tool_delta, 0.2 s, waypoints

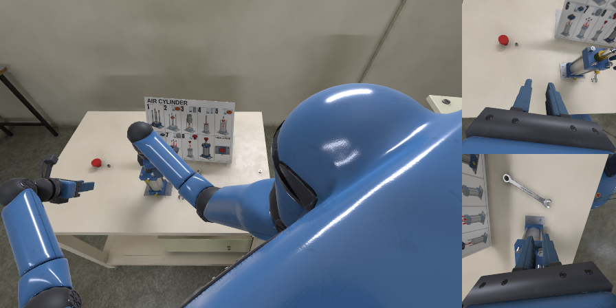R -285 709 462, -1 100 1, 25 1 -97, 18. L -521 669 381, 9 82 56, 99 0 -16, 30. Base. Head -48 52. Camera 876, 0 79 62, 100 0 0

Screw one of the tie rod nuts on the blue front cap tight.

R490494499500500454500 L500500500 B500500500 E500500
